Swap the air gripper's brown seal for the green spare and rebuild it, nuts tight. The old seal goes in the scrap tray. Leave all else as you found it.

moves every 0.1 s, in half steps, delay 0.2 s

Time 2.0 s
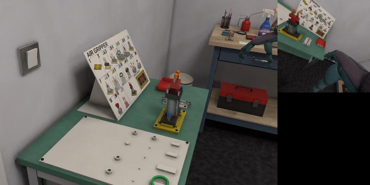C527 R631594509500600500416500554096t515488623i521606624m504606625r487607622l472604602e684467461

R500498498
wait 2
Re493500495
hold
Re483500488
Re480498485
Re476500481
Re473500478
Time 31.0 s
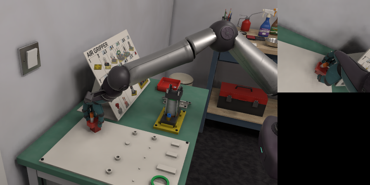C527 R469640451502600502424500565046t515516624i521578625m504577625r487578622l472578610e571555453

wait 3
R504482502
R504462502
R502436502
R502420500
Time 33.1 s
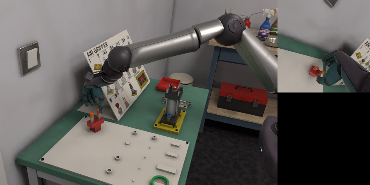C527 R469624451502600502424500566055t515505626i519590627m505559613r488563615l474570608e575550452

Rt500494499m501497490l502495469
Rm501499495r500500495l500500485
Rr500500498
Rr500501496l500500498
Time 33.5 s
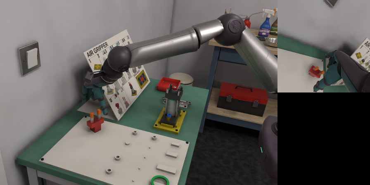C527 R469624451502600502424500566072t515488623i515606624m506543579r490539571l479539563e575550452

R504498501t500507502i500492502r500501496
R516492502500506500500t500515502i500482502
R532486504500514500500t500515501e514484502
R556476507500526502500t500510500i500488500
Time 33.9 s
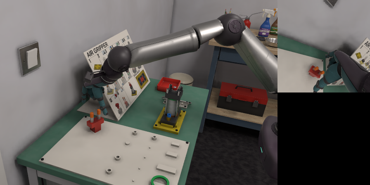C527 R469624451502600502425500566067t515491624i515602625m506543575r490540567l479539560e575549452

R575468510500536502500i500489500
R591462512500542502500i500489500
R599458513500546500500t500501498i500488500
R605456516500550500500t500509500i500488500
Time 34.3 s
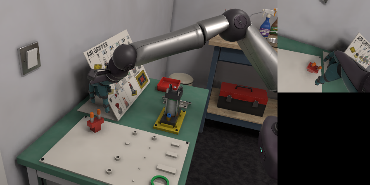C527 R477621451501600501435500576044t515505626i515583626m506543575r490540566l479539560e581542451

R607456516498552500500t500511500i500495500
R607456514500552500500t500511500i500495500e558452487
R607456514500550500500t500510500
R607458516500550500500t500510500
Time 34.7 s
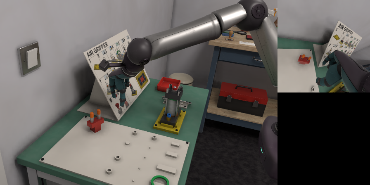C527 R493614453501600501457500590030t515513625i515571626m506543574r490540566l479539560e591533448

R606460520500550500500t500503499i500494499m500501499r500500499l500500499
R607466528498552500500t500503500i499500500m500501500
R610472538498552500500t500505499i500495499
R616482555498552500500t501512498i502491498m500500497r500500497l500500498
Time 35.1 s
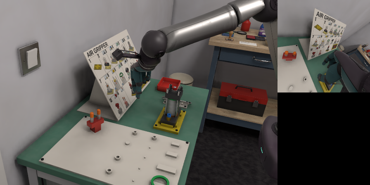C527 R510608456500600501483499599019t515521624i515567625m506543574r490540566l479539559e601526446

R620492570500550500500t500502500i500502500m500500501r500500501l500500501
R617500580500548498500m500500501r500500501
R611504581500546498500e554480503
R592506570500538498500e544486506
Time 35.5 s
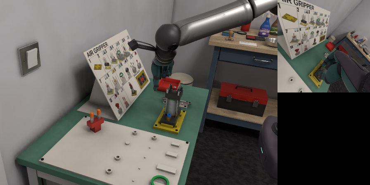C527 R528605464499600500511500599011t516528624i516564625m506544573r490540565l479539559e611521444

R571504556500530500500
R546502534
hold
hold
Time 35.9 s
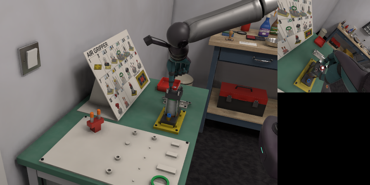C527 R542606475500600500531500595017t515525624i515569625m507544575r490540566l479539560e618519445

R506500503
hold
hold
hold
R502514498500502500500
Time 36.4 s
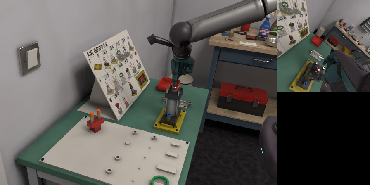C527 R543606476500600500533500594017t515525624i515569625m507544575r490540566l479539560e618519444

R504528499
R504536499
R502534498
R502524498498500500500
hold
